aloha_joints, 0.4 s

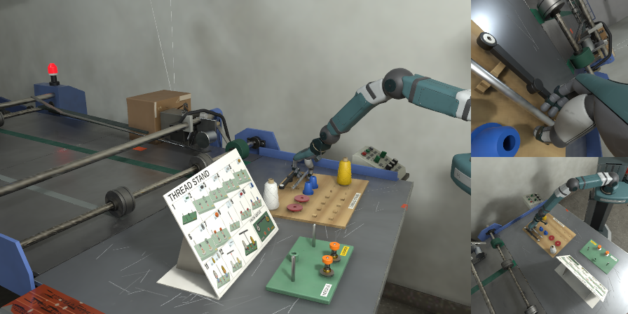R joints 62 72 64 3 -19, 404 -651 30, -13 -18 -98, 68 -74 5, 26, tips 15 25 124, 24 65 125, 6 67 125. Torso joints 803. Base. Camera 1010 1162 757, -17 -93 -32, -98 18 -2
[1.089, 1.249, 1.116, 0.051, -0.330, 0.27, 0.015, 0.025, 0.124, 0.024, 0.065, 0.125, 0.006, 0.067, 0.125, 0.803, 0.000, 0.000, 0.000]

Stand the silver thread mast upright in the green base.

[1.090, 1.250, 1.118, 0.048, -0.330, 0.21, 0.015, 0.027, 0.124, 0.024, 0.063, 0.125, 0.006, 0.064, 0.125, 0.803, 0.000, 0.000, 0.000]
